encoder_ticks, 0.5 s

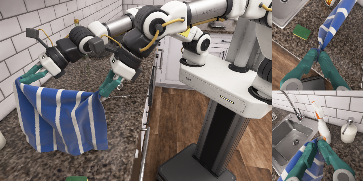R joints 3 54 8 46 -25 16 20, 792 -178 312, 91 -3 -42, -4 -100 -1, 2. L joints -14 32 6 68 -3 43 -2, 636 -11 311, 56 -21 -80, -36 -93 -1, 3. Torso joints 742. Camera 785 332 557, -48 -67 -56, -81 58 0
2080,2664,2143,2566,1767,2228,2275,2,1891,2417,2119,2822,2019,2538,2021,3,742

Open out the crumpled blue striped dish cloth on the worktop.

2075,2758,2180,2399,1768,2254,2223,0,1892,2418,2114,2796,2020,2541,2032,5,742
